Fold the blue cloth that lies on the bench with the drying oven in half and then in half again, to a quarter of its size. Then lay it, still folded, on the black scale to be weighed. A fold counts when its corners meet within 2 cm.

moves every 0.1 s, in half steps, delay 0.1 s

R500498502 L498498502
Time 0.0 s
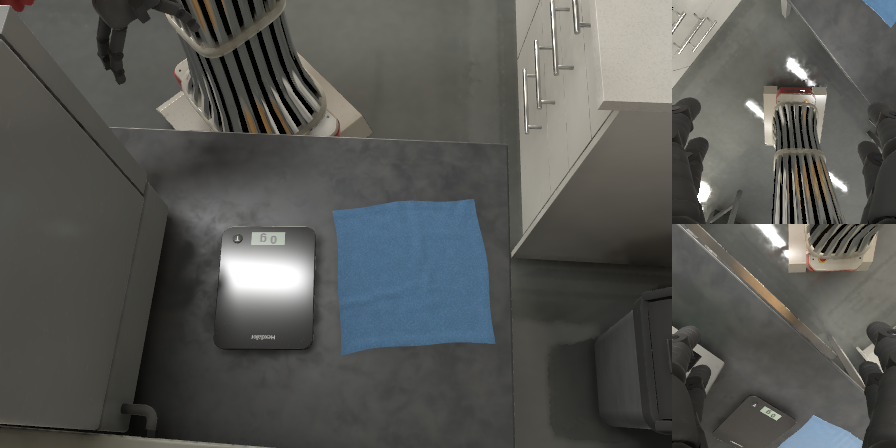C569 R416699405500600500577500564126t518426647i518574647m482574647r482426647e339662386 L524663416500600500423500436126t518574647i518426647m482426647r482574647e546615494

R512508503498500498500t500504500i500496500m500496500r500504500e510502496 L506506498496502498500t500496500i500504500m500504500r500496500
R532526503494502496500t500507500i500493500m500493500r500507500e526504489 L520520491492508496500t500493500i500507500m500507500r500493500
R554544502490504492500t500510500i500491500m500491500r500510500e541512486 L533538483486512495500t500490500i500510500m500510500r500490500
R570556501488504491500t500510500i500490500m500490500r500510500e560534492 L543548476482516493500t500490500i500510500m500510500r500490500
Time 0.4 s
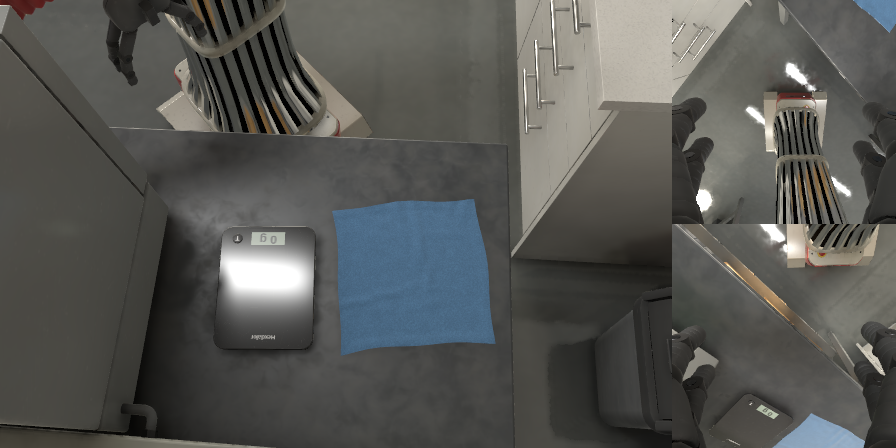C569 R422705405502600496578501563117t518434647i518566647m482566647r482434647e344663384 L527668414502600495420499440117t518567647i518434647m482434647r482567647e547617496

R582560499486504491500t500508500i500490500m500490500r500510500 L547556474480518491500t500491500i500510500m500510500r500490500
R586556494484504489500t500506500i500489500m500489500r500510500 L545556472480518489500t500494500i500510500m500510500r500490500
R589546482481504487500t500505500i500489500m500489500r500511500 L541558470480518489500t500495500i500511500m500511500r500489500
R591530470481504487500t500506500i500489500m500489500r500511500 L537558468478516491500t500495500i500511500m500511500r500489500
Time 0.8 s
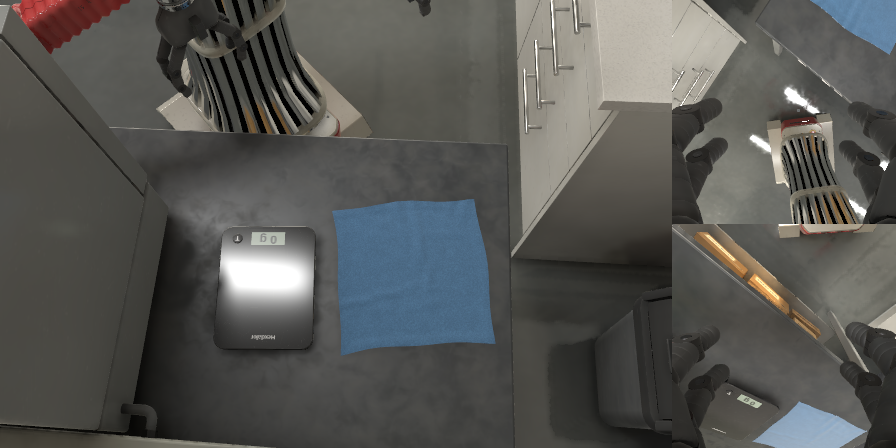C569 R438716403508599487579502561096t518442647i518555647m482555647r482445647e356672384 L536679408507598482413497450096t518557647i518445647m482445647r482555647e550623498

R592518460481504487500t500507500i500489500m500489500r500511500 L533558467480516491500t500493500i500511500m500511500r500489500
R594512454483504487500t500508500i500489500m500489500r500511500 L531558467480516491500t500492500i500511500m500511500r500489500
R592508448483504487500t500508500i500489500m500489500r500511500 L527554467482516491500t500492500i500511500m500511500r500488500
R590506444483504487500t500508500i500489500m500489500r500511500 L525550469482514493500t500492500i500512500m500512500r500488500
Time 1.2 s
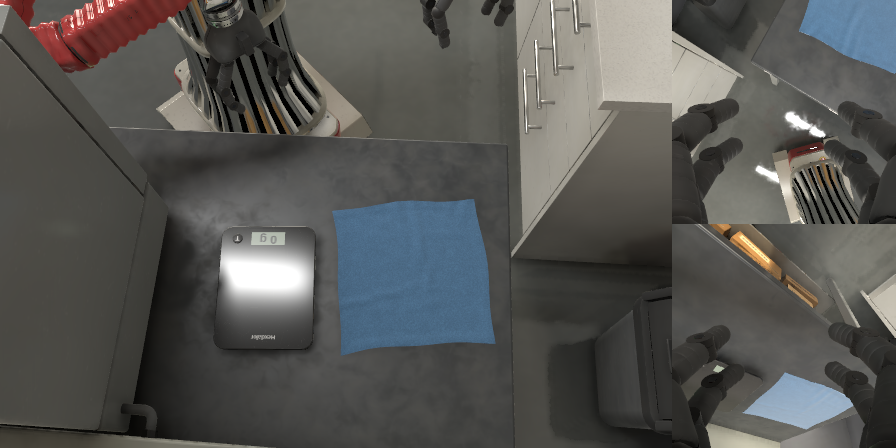C569 R458720394516595475581502558074t518451647i518542647m482542647r482458647e370678384 L543692400510594467408496462074t518549647i518458647m482458647r482542647e551631500

R588504442483504487500t500508500i500495500m500495500r500505500 L521548471484514493500t500492500i500505500m500505500r500495500
R586504442486504489500t500508500i500495500m500495500r500505500 L521544475486512493500t500492500i500505500m500505500r500495500
R586502438486504489500t500509500i500496500m500496500r500504500 L517542475486510495500t500491500i500504500m500504500
R583502436488502491500t500505500 L517540475486510495500t500495500r500497500
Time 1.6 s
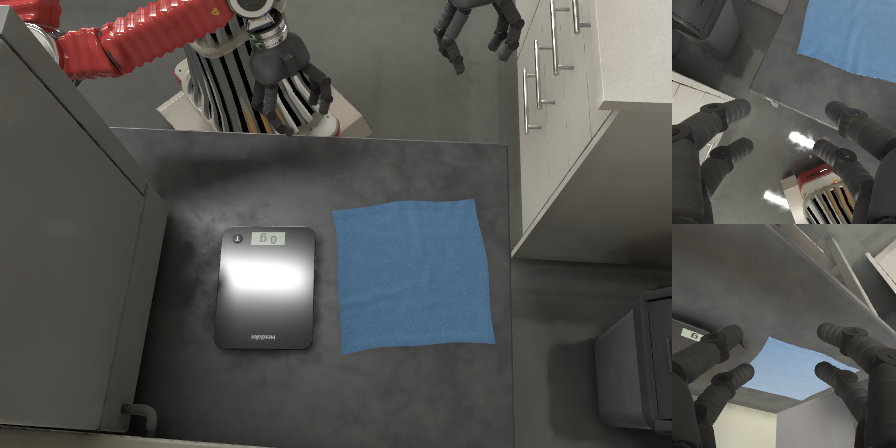C569 R479722380523590463584502555054t518463647i518533647m482533647r482467647e386679385 L549703393511589455404497472054t518537647i518467647m482467647r482533647e551641500

R581502433488502491500t500505500 L513538475488510495500t500495500
R577502431488502491500t500504499i500494499m500494499r500506499 L511534478490508494500t500496499i500506499m500506499r500494499
R577500427488502489500t500510497i500486496m500486496r500514496 L507532480490508496500t500489497i500515496m500515496r500484496
R577498427488502491500t500502500i500501500m500501500r500499500 L505528480490508496500t500498500i500501500m500501500r500498500
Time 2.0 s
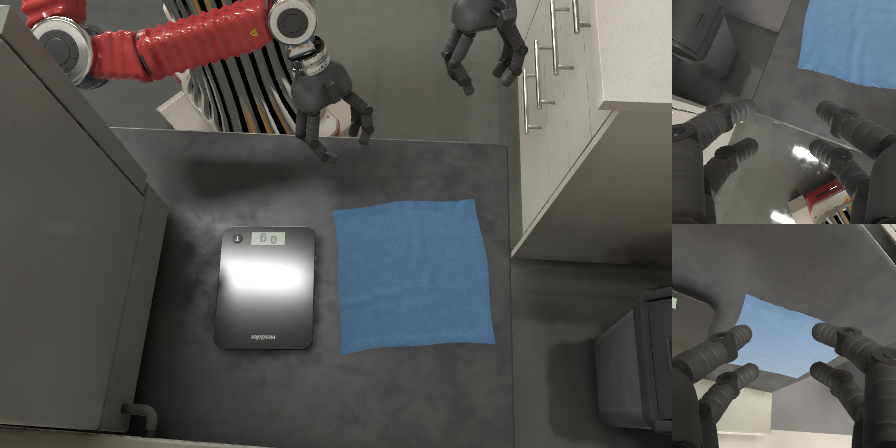C569 R494723367527586456584502554044t518468646i518528647m482528647r482472647e395678386 L551710388510585448402499478044t518532646i518472646m482472646r482529646e550645499

R573496427490502490500t500499501 L503528482492506496500i500494501m500494501r500505501
R567498429492500492500 L501524482494504496500m500491502
R557496434492500492500 L497520486494504496500
R544496448494500494500i500501500m500501500r500499500 L498512488496504498500t500501500
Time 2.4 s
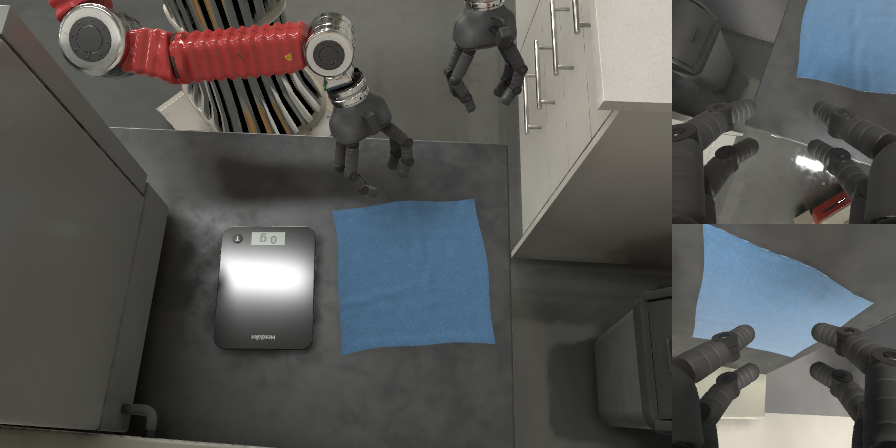C569 R510723351531581450585501553045t518470647i518530647m482530647r482470647e408676389 L552716383510582443402500482044t518530647i518470647m482470647r482530647e548650497

R525496469496500496500
L498498498498500500500
hold
hold
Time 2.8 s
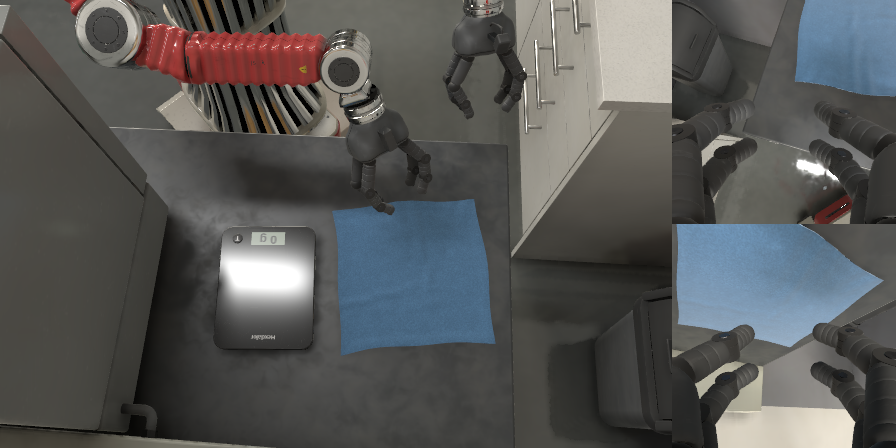C569 R514723345532579448585500553045t518470647i518531647m482531647r482469647e415674391 L551718382509581442401500484046t518531647i518469647m482469647r482530647e547652496

R498496500
hold
hold
R498494502 L498494504
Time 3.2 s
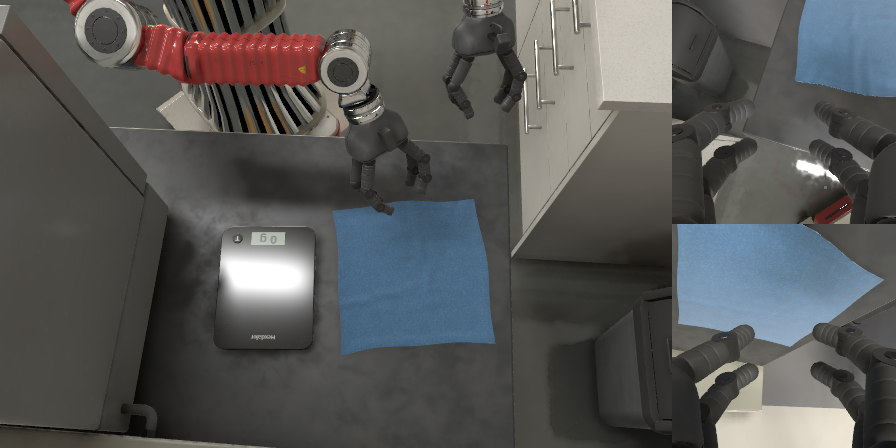C569 R514723345532579448585500553045t518470647i518531647m482531647r482469647e414674391 L552718382510581442401500483046t518531647i518469647m482469647r482530647e547652497

R498492502
hold
hold
hold
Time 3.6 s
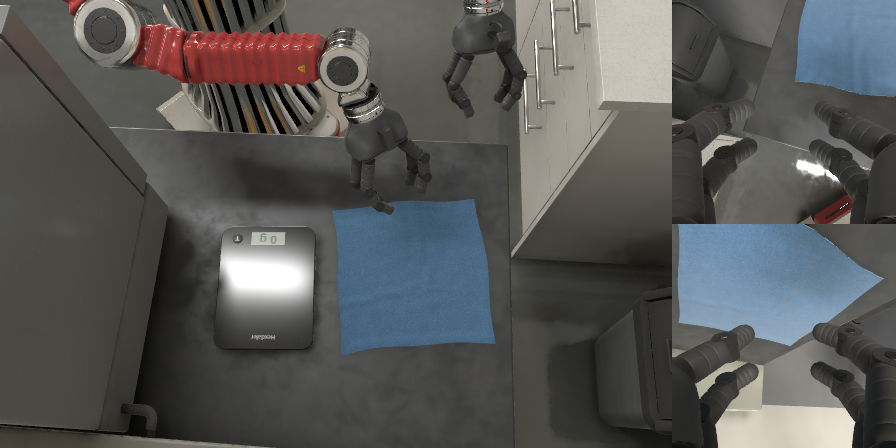C569 R514723345532579448585500553045t518470647i518531647m482531647r482469647e414674390 L552717382510581442401500483046t518531647i518469647m482469647r482530647e548651497

R500504502e500514506 L498502502
R500518502e502538510 L498518502e500530502
R498536502e503562514 L500536502e500556502
R498548500e503570514 L500548502e498568502
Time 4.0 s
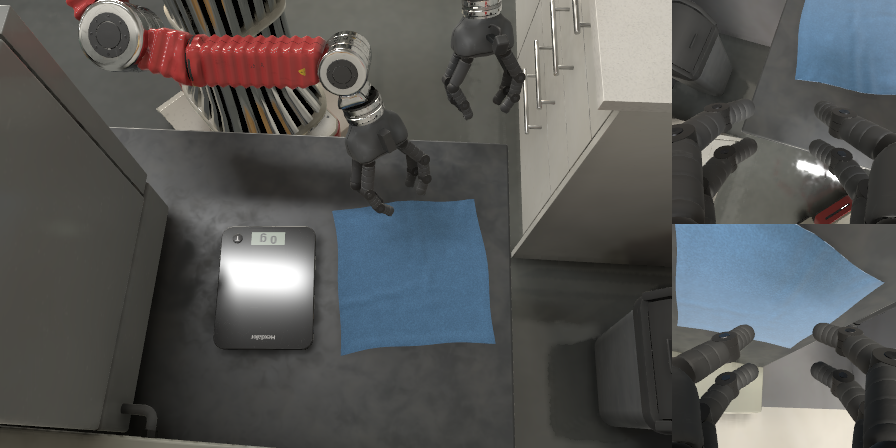C569 R514726345532579448585500553045t518470647i518531647m482531647r482469647e415677391 L551721383509581442401500483046t518531647i518469647m482469647r482530647e548654497

R500550502e503570514 L500550500e498568502
R500544502e502564512 L498544500e500564502
R498534502e502562508 L498532502e502558502
R498514500e502546506 L500514502e504542504
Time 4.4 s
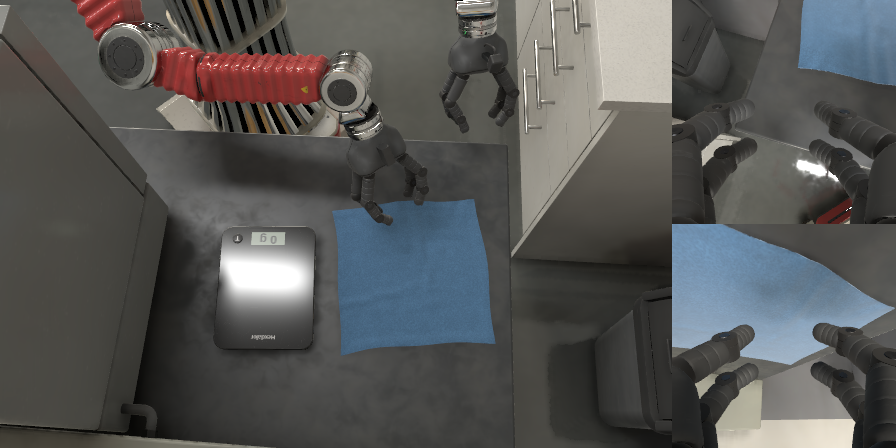C569 R514737345532579448585500553045t518470647i518531647m482531647r482469647e415694394 L551732382509581442401500483046t518531647i518469647m482469647r482530647e548671498

Re502524506 Le502520502
R500494502 L498494500
hold
hold
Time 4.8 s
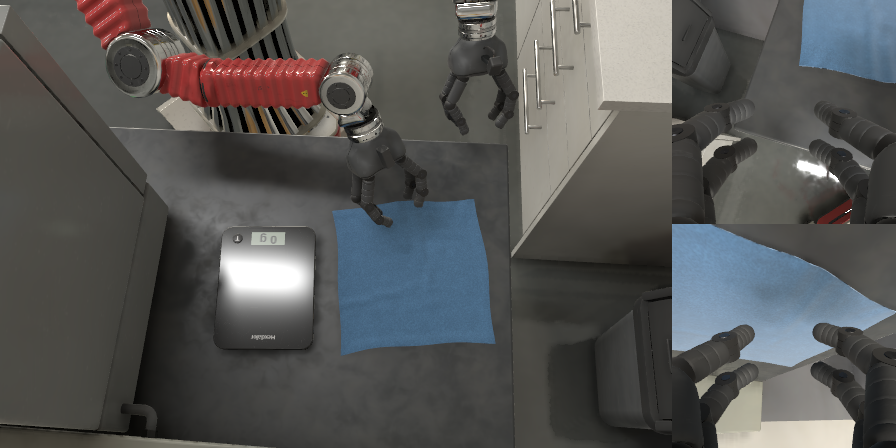C569 R514737345532579448585500553045t518470647i518531647m482531647r482469647e416697395 L552732382510581442401500483046t518531647i518469647m482469647r482530647e548673498

hold
R504512492
R511534478500502498500
R515546469
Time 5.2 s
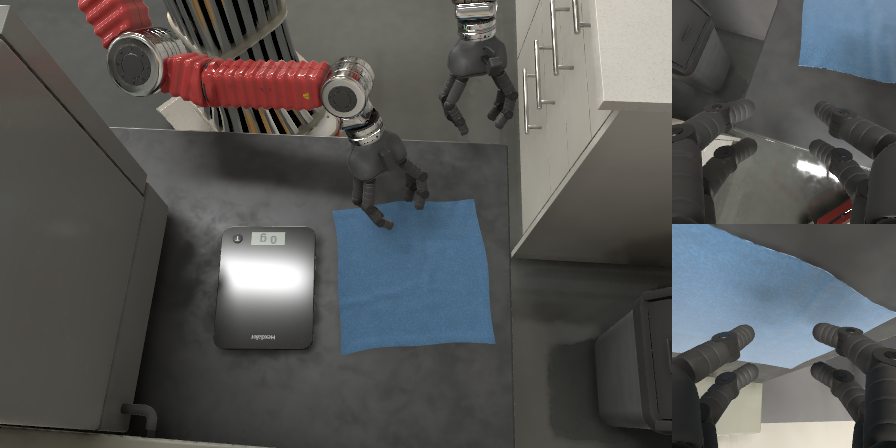C569 R515740344532579448585500553045t518470647i518531647m482531647r482469647e416697395 L551732382510581442401500483046t518531647i518469647m482469647r482530647e548673498

R515544471
R511534478498500500500
R505526486
R502518492
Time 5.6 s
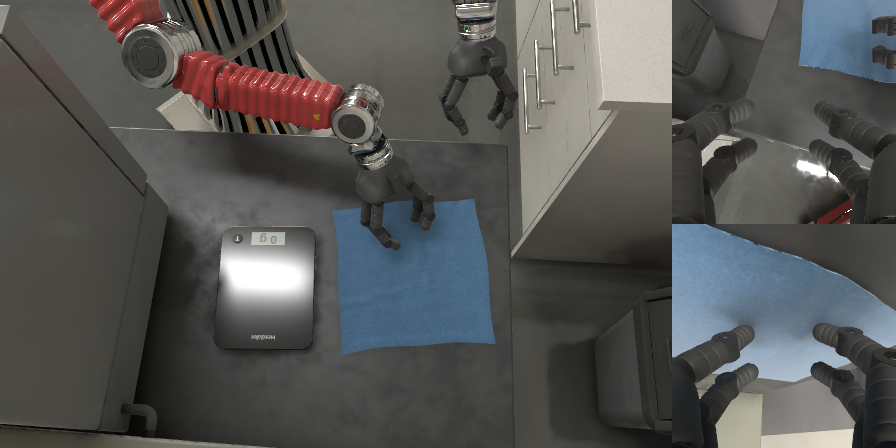C569 R518749338532579447585500552045t518469647i518531647m482531647r482469647e422696398 L551732382510581442401500483046t518531647i518469647m482469647r482530647e548673498

R500512498
R498512498
R498510498
Ri500502501
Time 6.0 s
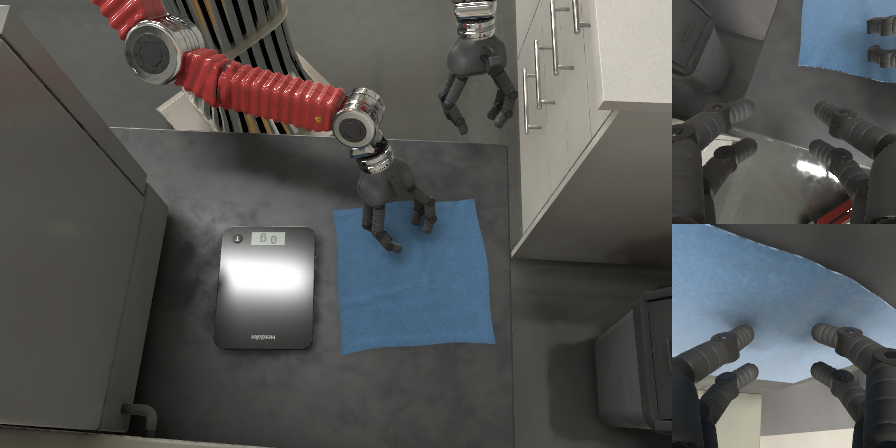C569 R519750338533578447585500552044t518469647i518530646m482531647r482469647e424695399 L551732383510581442401500483046t518531647i518469647m482469647r482530647e548673498

hold
hold
R496510504i500503501
R495510518
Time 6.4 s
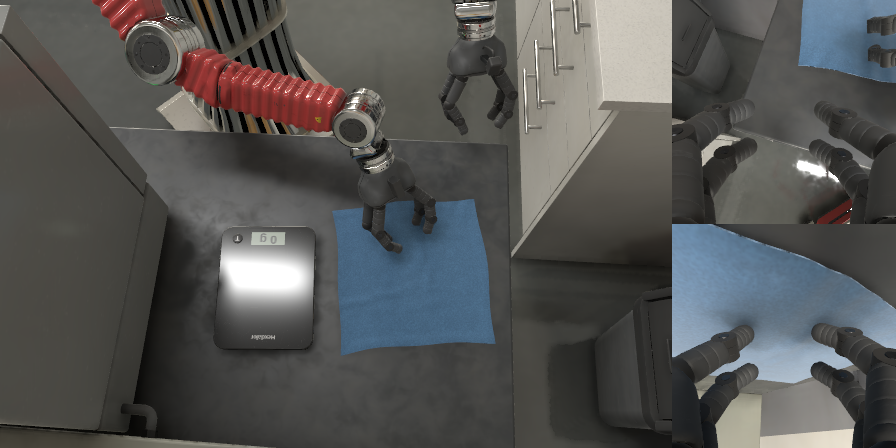C569 R519750338533578447585500552044t518469647i518530646m482531647r482469647e424695399 L551732382510581442401500483046t518531647i518469647m482469647r482530647e548673498

R492510540
R489510567t501500500i500504502
R487508579
R485508583
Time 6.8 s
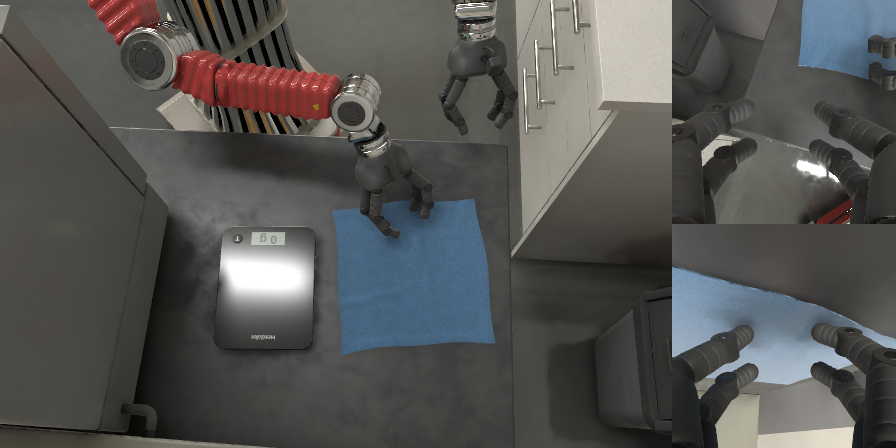C569 R517749349533578447585500552045t518469647i518530647m482531647r482469647e419701400 L551732382510581442401500483046t518531647i518469647m482469647r482530647e548673498

R487510583i500504501
R489510571i500504501
R490510552
R493508528
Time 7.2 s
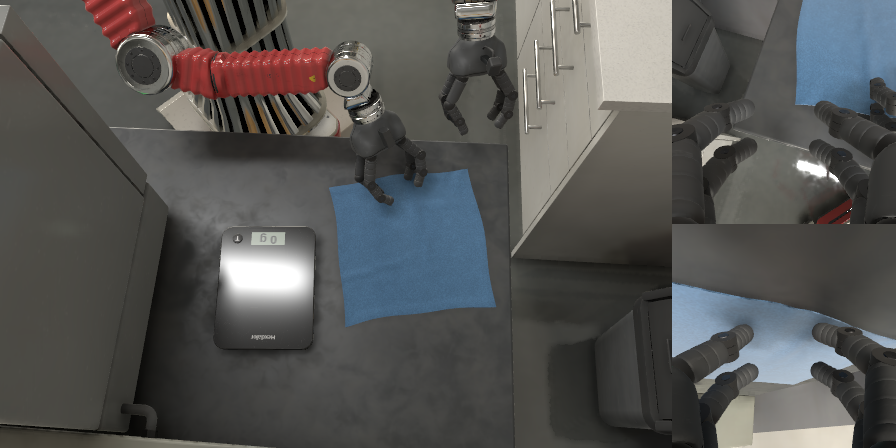C569 R516749361533578447585499552046t519469647i518530647m482531647r482469647e415706402 L551732382510581442401500483046t518531647i518469647m482469647r482530647e548673498

hold
R496510506i500505501
hold
R494502506 L498498500
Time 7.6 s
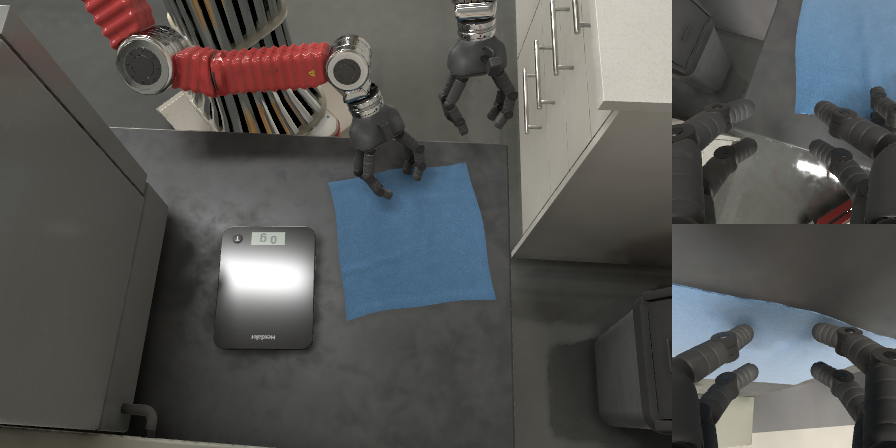C569 R516749363533578447585500552046t519469647i518530647m482531647r482469647e415707403 L551732382510581442401500483046t518531647i518469647m482469647r482530647e548673498

R488480506 L492502494
R474454507500502502500 L481508487
R450442508502512502500i500499499 L471514477
R430452513506524502500i500497499 L467516473
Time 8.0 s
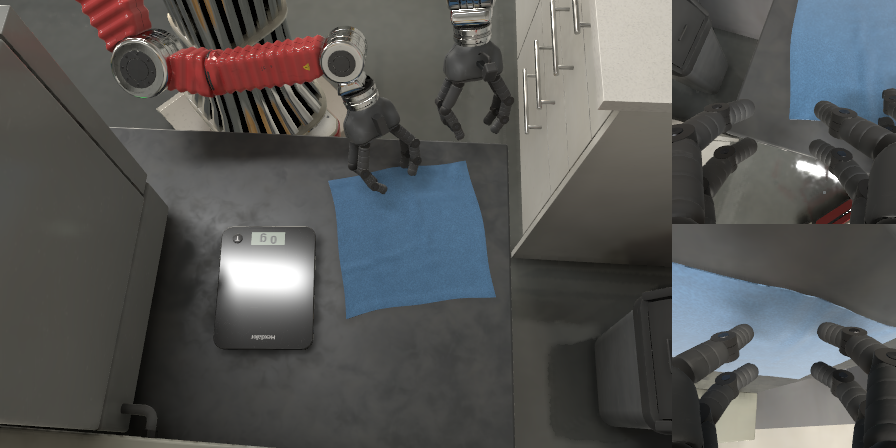C569 R512744364532579447586500551050t519469647i518535648m482531647r482469647e413707401 L549734380509581442401500483046t518531647i518469647m482469647r482530647e547674496

R428468513506532502500t499500500i500497499 L469516477500502500500
R436480511506536504500 L479510485
R442488512508538506500 L488506491
R450492510508538504500i500499500 L490502492500500498500
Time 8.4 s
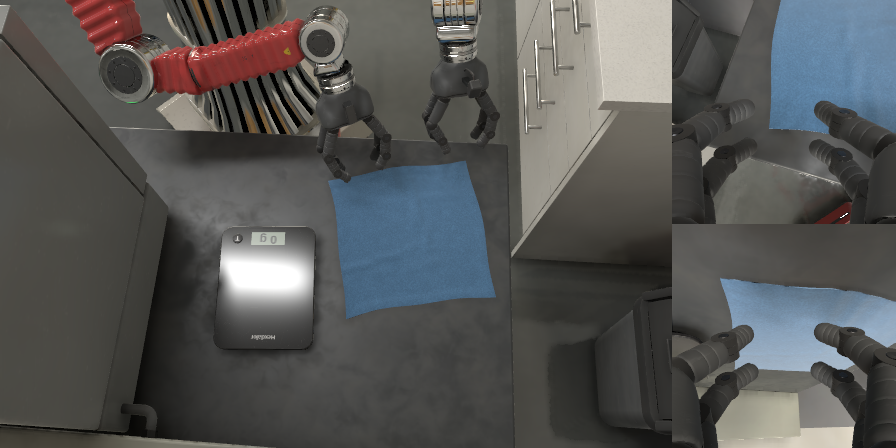C569 R498738366518582445595500530047t518469647i518532647m482531647r482469647e407709401 L544737376509581442401500484046t518531647i518469647m482469647r482530647e543676491

R460494508506532504500 L492500494
R472496505504522502500 L496498498
R486498505502510502500 L498498500
R494498502
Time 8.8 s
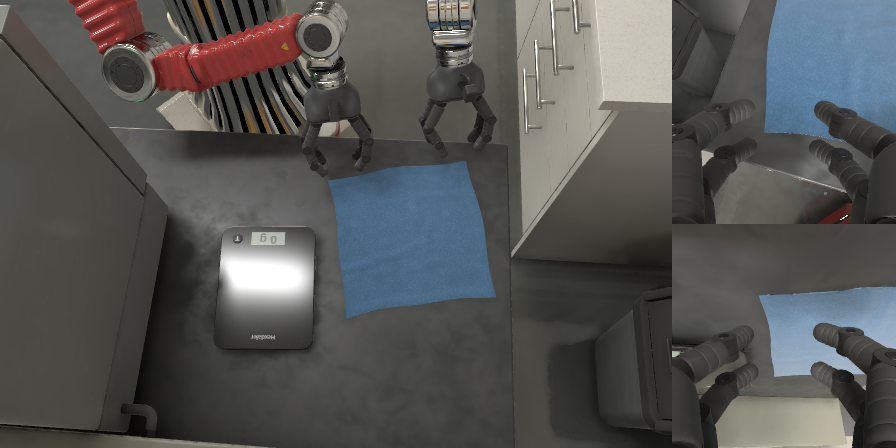C569 R490738368506584446599500511046t518469647i518531647m482531647r482469647e408710402 L543738374510581442401500484046t518531647i518469647m482469647r482530647e542676490

hold
hold
hold
Re505516520
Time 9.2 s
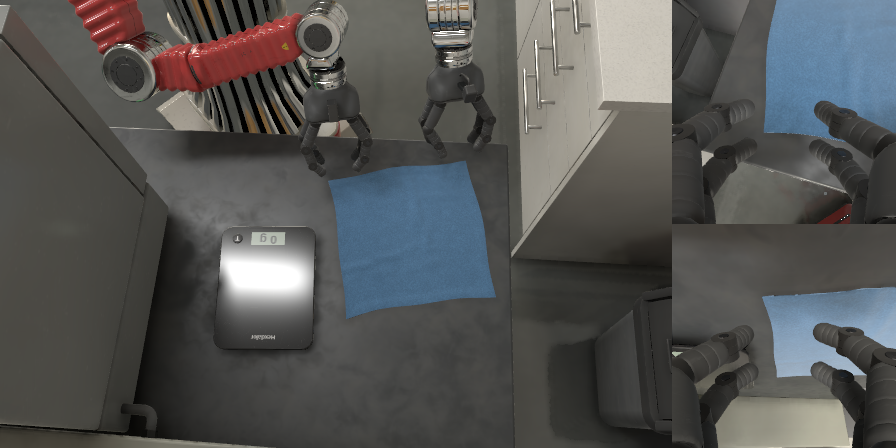C569 R490738368505584446599501511046t518469647i518531647m482531647r482469647e408710402 L543738374510581442401500484046t518531647i518469647m482469647r482530647e542676490

Re512530542
Re516534551
Re518532553
Re520530555
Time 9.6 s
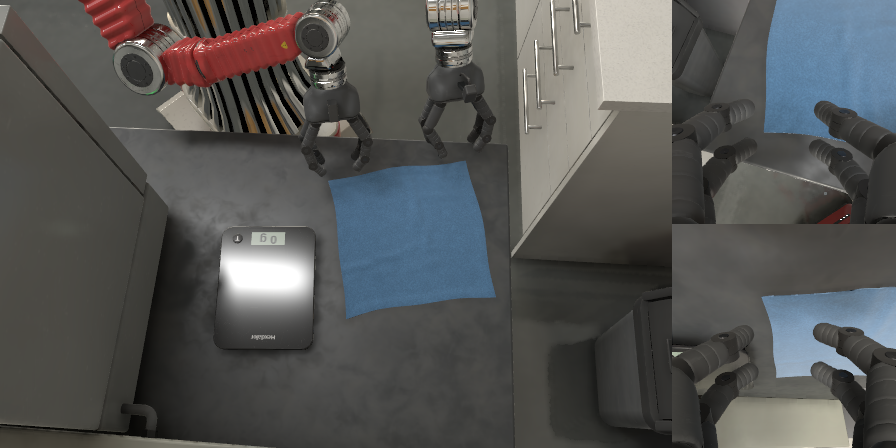C569 R490738368505585447599501511046t518469647i518531647m482531647r482469647e410715409 L543738374510581442401500484046t518531647i518469647m482469647r482530647e542676490

Re522526559
Re518518545
hold
hold
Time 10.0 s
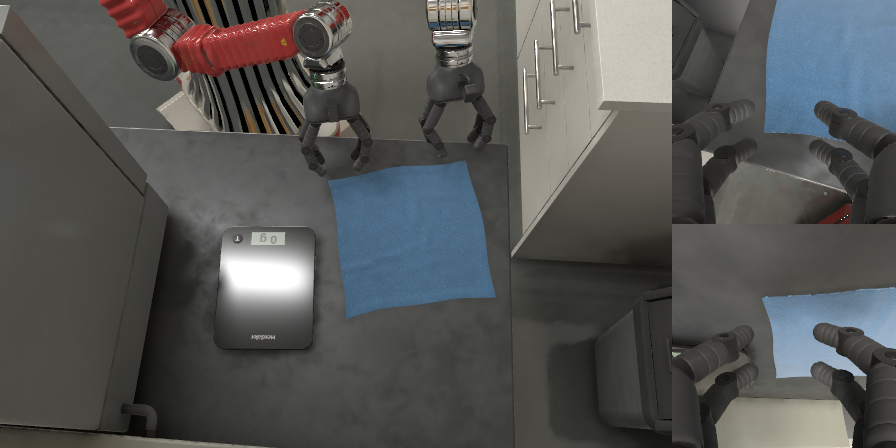C569 R490738368505584447599501511046t518469647i518531647m482531647r482469647e415720421 L543738375510581442401500484046t518531647i518469647m482469647r482530647e542676490

hold
hold
R500502500 L500502498
R501522486 L501520484
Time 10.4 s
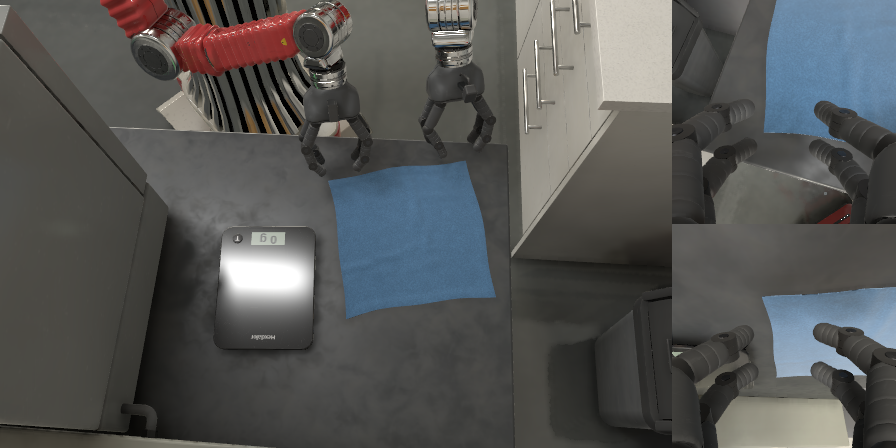C569 R490738368505584446599501511046t518469647i518531647m482531647r482469647e415720421 L543738374510581442401500484046t518531647i518469647m482469647r482530647e542676489

R501542474498502498500 L503540472
R501546472 L503544470
R503538478 L503538476500500502500
R503528486 L503528484
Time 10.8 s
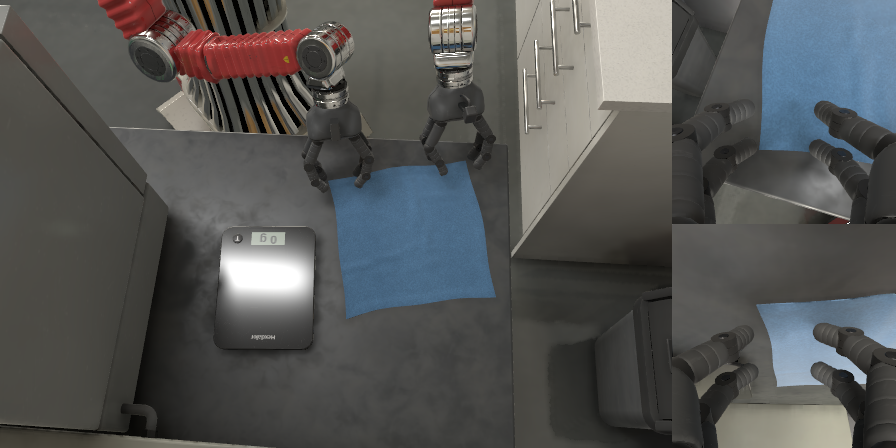C569 R491747362505584446600500510046t518469647i518531647m482531647r482469647e413721420 L543747368509581442401500485046t518531647i518469647m482469647r482530647e535680482

R500522490 L501522488
R498514496 L500512494
R498510500 L498512500
hold
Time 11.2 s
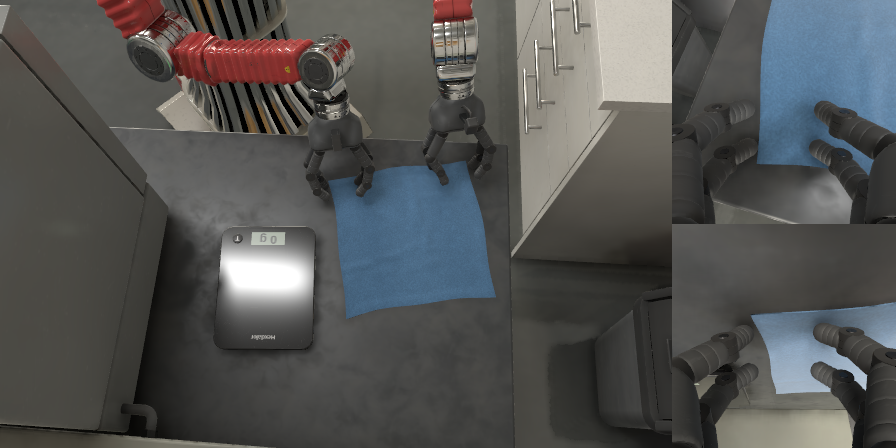C569 R491750361506583445600499510046t518469647i518531646m482531647r482469647e413721420 L544749366509581442401500484046t518531647i518469647m482470646r482530647e532681480

L498510502r500501500
Rt501500500
hold
Lm500499501
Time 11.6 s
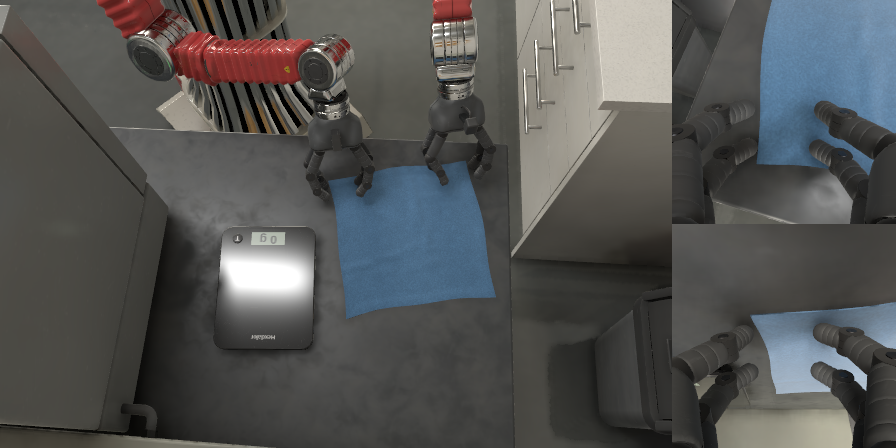C569 R491750361506584445600499510046t518469647i518531646m482531647r482469647e413721420 L544749366509581442401500484046t518531647i518469647m482469646r482530646e532681480

hold
R500508502t501502500i500499501m500498500r500502500 Lt500498500i500502500m500501501r500499501
R502508502t500505500i500496500m500495500r500505500 L496508502t500495500i500505500m500504501r500496501
R504506502m500495500r500505500 L494508500t500495500i500505500r500495500
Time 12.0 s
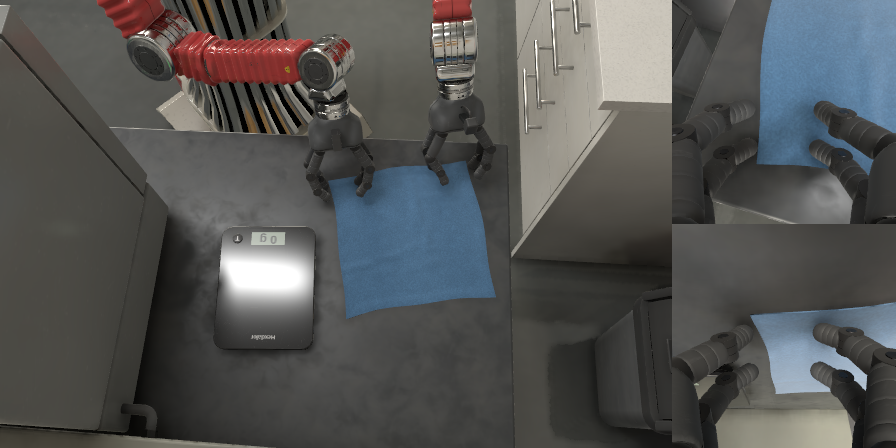C569 R491750361506584445600500510045t518469647i518530646m482529647r482471647e413721420 L544749367509581442401500484042t518529647i518471647m482469647r482530647e532681480

R506506502t500505500i500495500m500495500r500505500 L492510500t500495500i500505500m500505500r500495500
R506506502t500505500m500495500r500505500 L490508500t500495500i500505500m500506500r500494500
R504506502t500505500i500496501m500495500r500505500 L488508500t500495500i500505500r500495500
R504506502t501505500i500496501m500495500r500505500 L490508500t500495500i500505500r500495500
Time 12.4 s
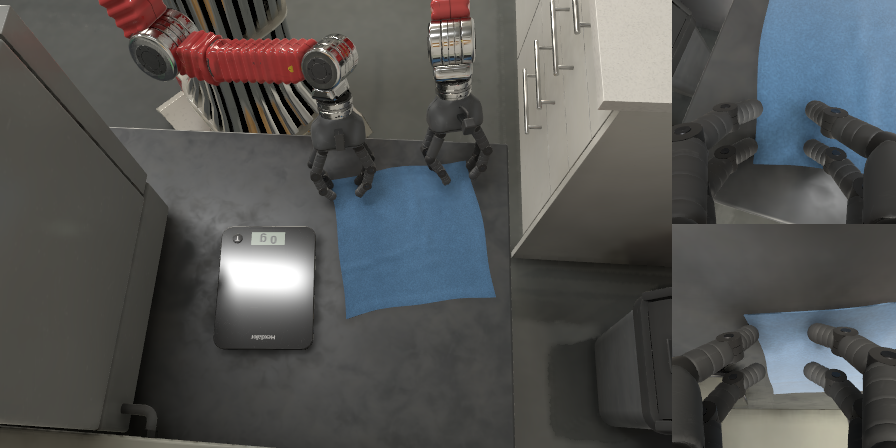C569 R492750361505584445600500510036t518474647i518526646m482524647r482476647e414720420 L543749366509581442401500484031t518523647i518476647m482470647r482525647e532681480

R506506502t501505500i500496501m500495500r500505500 L490508500t500495500i500505500m500506500r500495500
R506506502t501505500i500496500m500495500r500505500 L490508500t500495500i500505500r500495500
R504506502t500506500i500495500m500495500r500505500 L490508500t500495500i500505500r500495500
R504506502t500506500i500495500m500495500r500505500 L490508500t500495500i500505500m500506500r500495500
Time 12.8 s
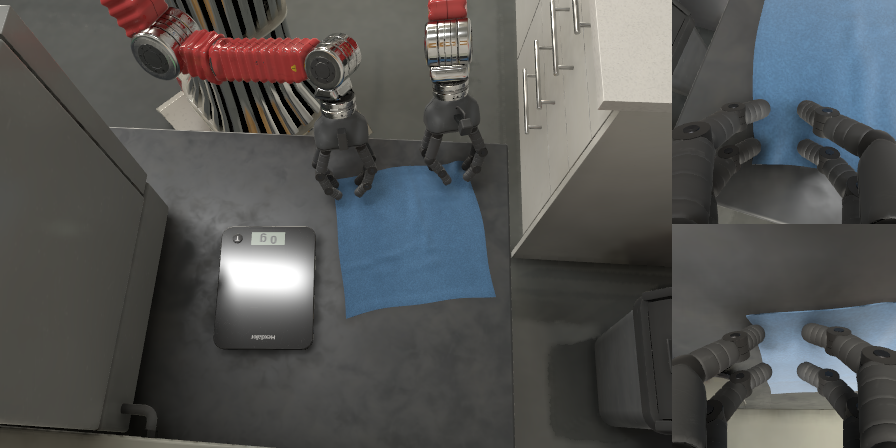C569 R493750361505584445600500510027t518478647i518521646m482518647r482482647e415720420 L542749366509581442401500484019t518517647i518482647m482473647r482519647e531681480

R506506502t500506500m500495500r500505500 L490508500t500495500i500505500r500495500
R506506502t501506500i500495500m500494500r500506500 L490508500t500495500i500505500r500495500
R506506502t501506500m500494500r500506500 L488508500t500495500i500505500m500506500r500495500
R506506502t501506500i500496501m500494500r500506500 Lt500495500i500505500r500495500
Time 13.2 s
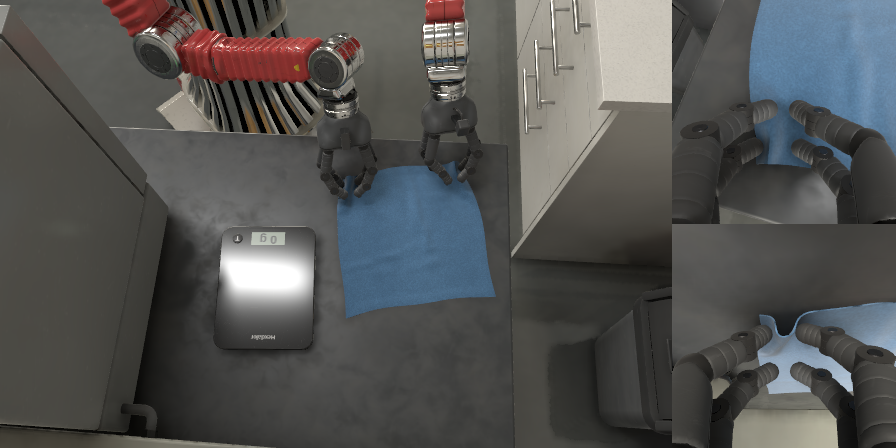C569 R494750361505584445600500510016t518484647i518517646m482512647r482488647e416719420 L540749366509581442401500484007t518510647i518488647m482475647r482514647e531681479

R506506502t501506500i500496501m500494500r500506500 L490508502t500495500i500505500m500506500r500495500
R506506502t501506499i500495500m500494499r500506499 L490508502t500495500i500505500m500506500r500495500
R506506502t501506499i500495500m500494499r500506499 L490508500t500495500i500506500m500506500r500494500
R506506502t500506499i500495500m500493499r500507499 L490508500t500494500i500506500m500506500r500494500
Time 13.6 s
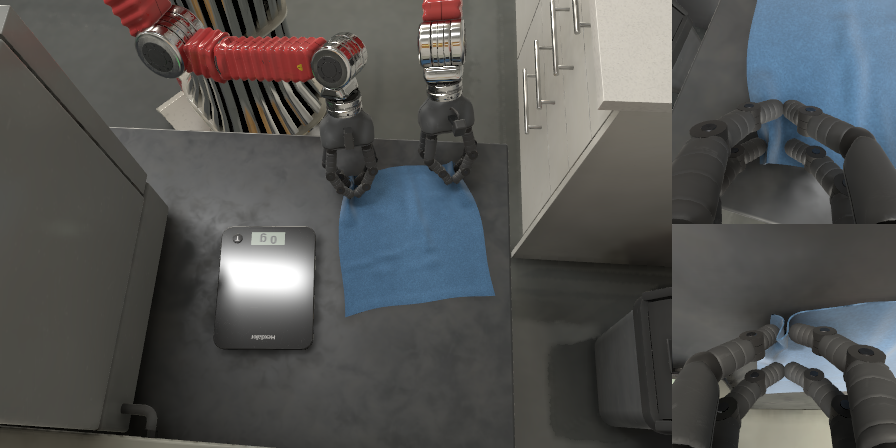C569 R496750361505584445600500510003t518492647i518510646m482507647r482493647e418718420 L539749366510581442401500484000t518505647i518492648m482478647r482507647e531681479

Rt500505500i500495500 Lt500495499i500508499m500506500r500494500
Rt500505500i500495500 Lm500506500r500495500
Rt500509496i500488495m500484492r500516492 L496508502m500506499
Rt500523486i500469481m500465477r500535477 Lm500507499
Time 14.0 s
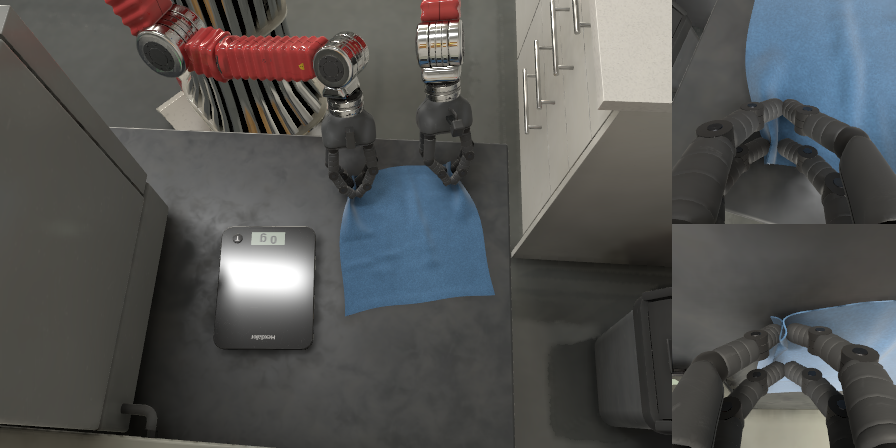C569 R496750361505584445600500510000t518493648i518509647m482506649r482494649e418718420 L539749366509581442401500485000t518505648i518493649m482481647r482502647e531681479

Rt501534476i500455464m500452460r500548460
Rt501536474i500453461m500451456r500549456 Lm500505500
Lm500505500
Lm500506500
hold
Lm500507499
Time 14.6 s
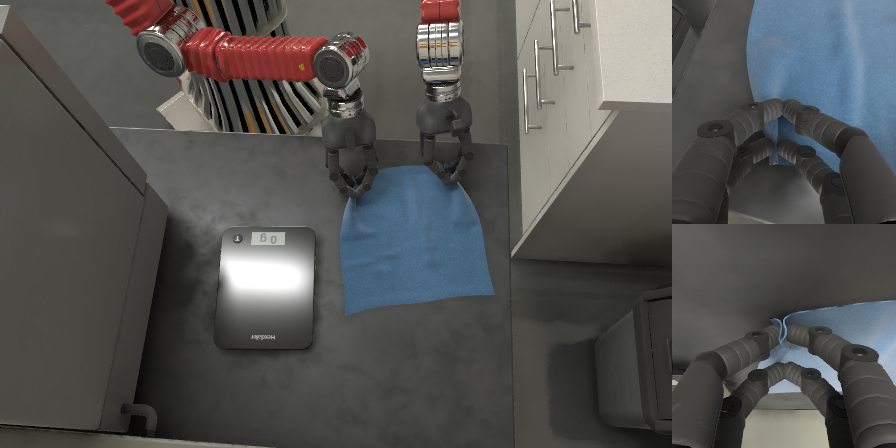C569 R496750361505584445600500510000t518494647i518508646m482504648r482496648e418718420 L539749366509581442401500484000t518505648i518493649m482486648r482502648e531681479

Lm500507499
Lm500507499
Lm500507499r500498499
Lt500489495i500516492m500512495r500489494
Lt500478487i500532480m500528485r500472482
Lt500467477i500546464m500543471r500459466
Lt500463472i500550455m500549463r500454458
Lr500454458
hold
hold
Lt500465473
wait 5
R494490508498500496500 L494492508500502500500
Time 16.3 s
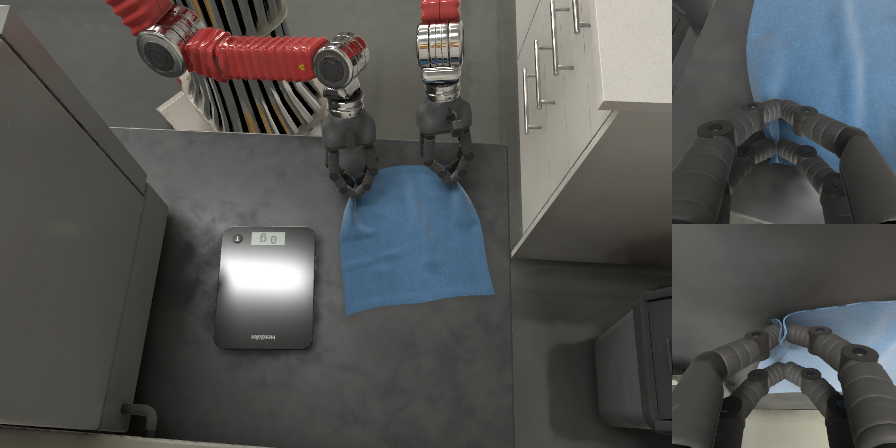C569 R496750361505584445600500510000t518494647i518508646m482504648r482496648e418718420 L538749366509581442401500485000t518502647i518494648m482487646r482501646e531681479

R491474518496500494500 L491474514
R485448531494500490500t500533477i500456466m500454461r500546461 L487448523500502500500m500547464
R480430541491498486500t500528482i500462474m500459470r500540470 L481430529500504500500
R474424549489498482500t500522487i500469482m500467478r500533478 L479422535500506500500
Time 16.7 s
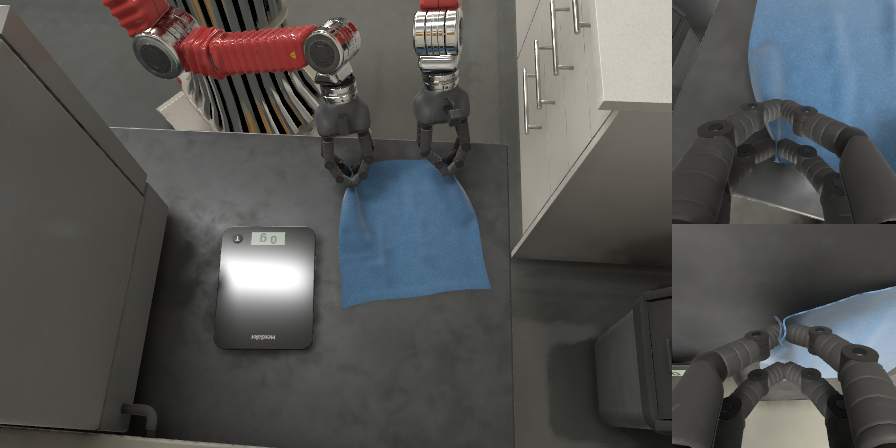C569 R495743366510581443599495510000t518494647i518508646m482504648r482496648e415721422 L536743369508581442401500486000t518502647i518494648m482487646r482501647e535679483

R472426553489498482500t500522488i500470483m500467479r500533479 L478426539500506500500
R472428557489498482500t500525485i500465478m500463474r500537474 L476428541500506500500
R471432561487498481500t500529482i500461473m500459469r500541469 L472432545
R469436561487498481500t500531479i500458469m500456464r500544464 L472434545500504502500
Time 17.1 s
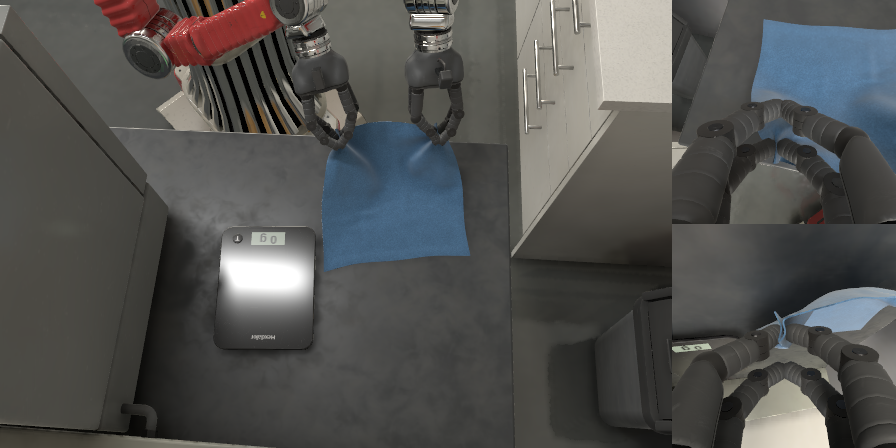C569 R489726378523573436597481514000t518493647i518508647m482505648r482495648e406727427 L531726378506581441400500490000t518502647i518494648m482487646r482501647e545671493

R469438563489498480500t500534476i500455464m500453459r500547459 L474436545500506502500
R470434559489498480500t501535474i500453461m500451456r500549456 L476434543502506500500
R472430555487500481500 L476430539502506500500
R478422543487500483500 L479420529500508500500
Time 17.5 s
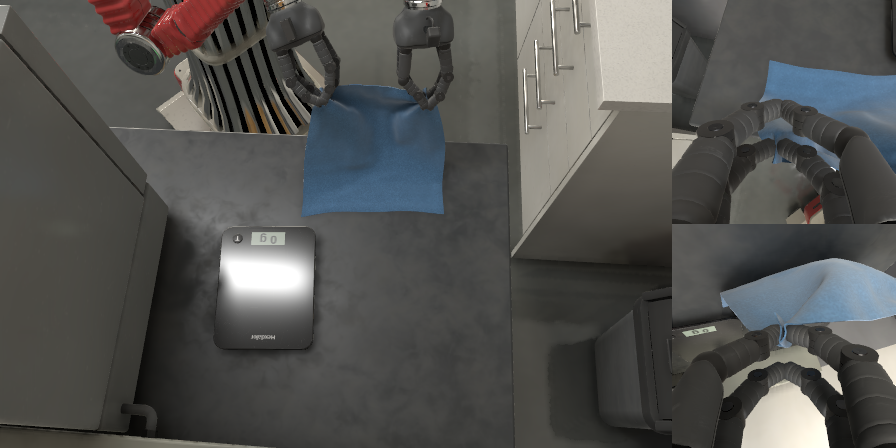C569 R483712391534563430593468517000t518494647i518508646m482504648r482496648e402730431 L525712387504581441400500494000t518502647i518494648m482487646r482501647e551665499

R485418529489500486500r500548457e527500531 L485416519500508500500
R488412502492502490500e550498552 L488412499500506502500
R485420479494504494500i500453462e558494552 L487418477500506502500
R482444451494502496500t500533477i500456466m500454461r500546461e535492517 L484444449500508500500
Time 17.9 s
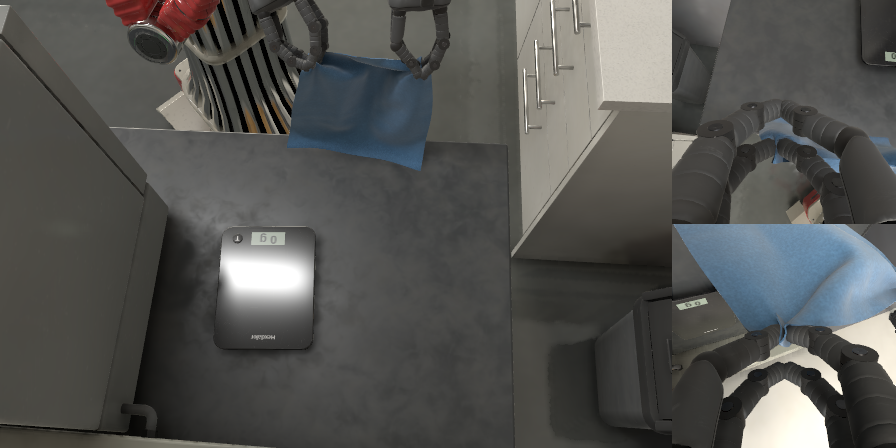C569 R480695392538556427591462519000t518494647i518508646m482504648r482496648e411729439 L523695387500581441400499499000t518502647i518494648m482487646r482501647e551657498

R483478429t500534476i500455464m500453459r500547459 L483480429502510500500
R487510418498502500500t500533477i500456466m500454461r500546461 L487512418
R493532418500502502500t501528482i500462474m500459470r500541470 L491532420500504500500
R495546426502502506500t501522488i500469482m500467479r500533479 L493548426
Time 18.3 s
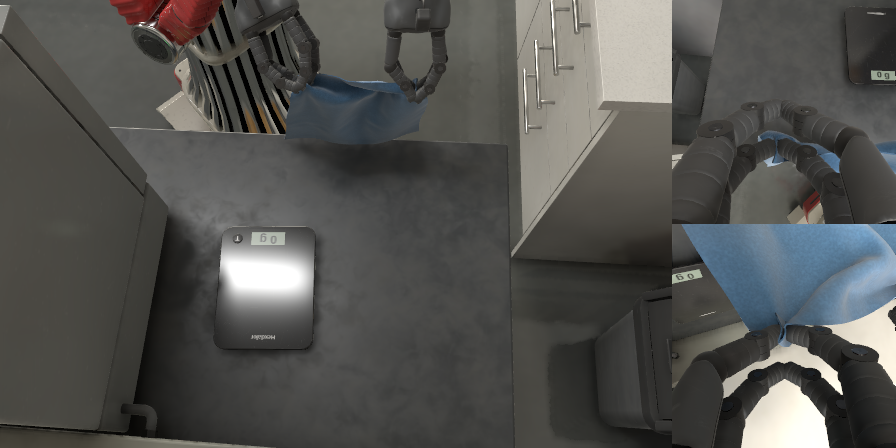C569 R477695376538555426591463518000t518494647i518508646m482504648r482496648e409728434 L520696371497582442400499504000t518502647i518494648m482487646r482501647e543656484

R493554430504504508500t500523487i500468481m500465477r500535477 L493556430
R495560434506504512500t500527484i500463476m500461472r500539472 L491562434
R495560438509504514500t500524486i500467480m500465476r500535476 L494562440
R498550450511504514500t500527484i500463476m500461472r500539472 L496556452
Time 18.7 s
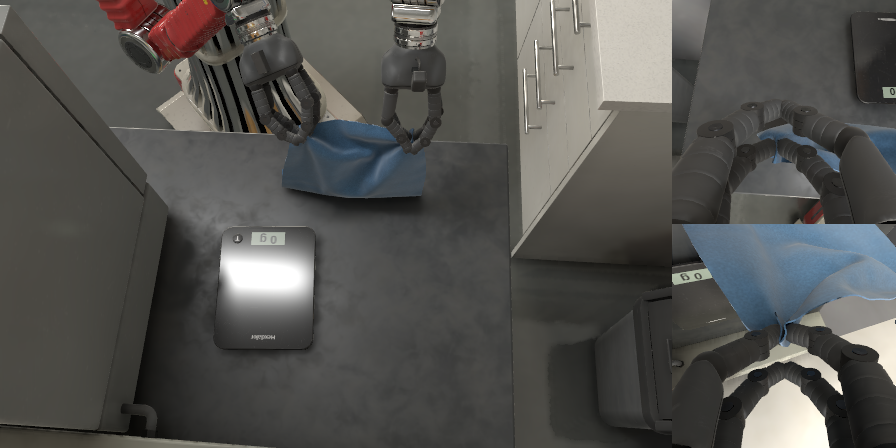C569 R476707363532561427594468515000t518493647i518508647m482505648r482495648e405729431 L518707358496582442400499505000t518502647i518494648m482487646r482501647e534660475

R497538464508502510500t500530481i500460472m500457467r500543467 L497542466
R499522482506500506500t500529481m500458468r500542468 L497524484
R498506496t500524487i500468481m500465477r500535477 L500506496
Rt500519490i500474486m500472483r500528483
